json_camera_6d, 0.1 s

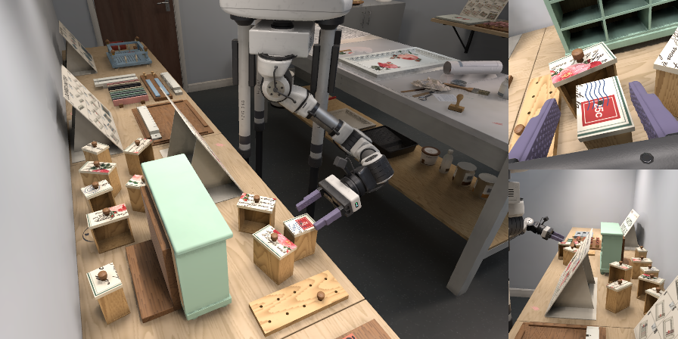R 142 117 891, -84 53 -14, -43 -48 76, 72. Base. Camera 718, 0 -83 -55
{"arm": {"position": [0.142, 0.117, 0.891], "rotation": [-0.335, -0.699, -0.632, -0.435, -0.481, 0.761], "gripper": 0.072}, "base": [0.000, 0.000, 0.000]}

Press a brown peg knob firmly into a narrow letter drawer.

{"arm": {"position": [0.141, 0.115, 0.875], "rotation": [-0.453, -0.669, -0.590, -0.369, -0.462, 0.806], "gripper": 0.066}, "base": [0.000, 0.000, 0.000]}
